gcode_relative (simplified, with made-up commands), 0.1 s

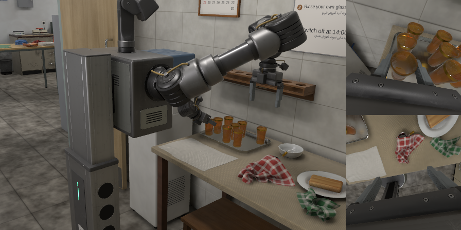R 479 -326 337, 0 0 -100, 0 -100 0, 110. L 666 136 80, 85 0 -53, -1 -100 0, 53. Base. Camera -636 -1086 689, 61 73 -31, 77 -64 2

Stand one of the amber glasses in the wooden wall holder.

T2 G91 G1 X0.1 Y0.0 Z11.4 A0.0 B0.0 C0.0 S50.3
